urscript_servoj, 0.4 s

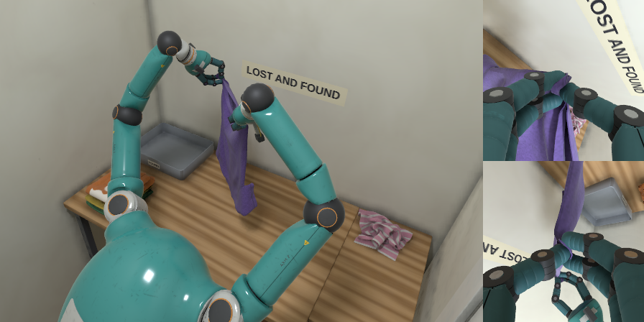R joints 157 46 -50 82 104 -92 -77, 426 74 1299, 42 57 -71, -90 38 -23, 0, tips 0 -3 140, 12 6 144, -12 6 144. L joints 149 82 -52 81 -93 103 0, 554 322 1302, 75 -11 -65, 52 -50 69, 0, tips 0 5 142, 12 -6 144, -12 -8 146. Torso joints 335. Base. Camera -233 -552 1885, 56 54 -63, 71 -70 4
servoj([2.7444, 0.8063, -0.8738, 1.4285, 1.8136, -1.6085, -1.3354]) # right
rq_move(255) # right
set_thumb([0.000, -0.003, 0.140]) # right
set_index([0.012, 0.006, 0.144]) # right
set_middle([-0.012, 0.006, 0.144]) # right
servoj([2.5948, 1.4351, -0.9008, 1.4067, -1.6290, 1.8034, -0.0081]) # left
rq_move(255) # left
set_thumb([0.000, 0.005, 0.142]) # left
set_index([0.012, -0.006, 0.144]) # left
set_middle([-0.012, -0.008, 0.146]) # left
set_torso([0.335])
set_base([0.000, 0.000, 0.0000])

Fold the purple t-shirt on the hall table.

servoj([2.7422, 0.7485, -0.8468, 1.4017, 1.8736, -1.5725, -1.1400]) # right
set_thumb([0.000, 0.016, 0.129]) # right
set_index([0.012, -0.012, 0.135]) # right
set_middle([-0.012, -0.012, 0.135]) # right
servoj([2.5692, 1.4562, -0.8879, 1.3624, -1.6025, 1.7757, -0.1916]) # left
set_thumb([0.000, -0.009, 0.134]) # left
set_index([0.012, 0.006, 0.138]) # left
set_middle([-0.012, 0.007, 0.138]) # left
set_base([0.000, 0.000, 0.0001])
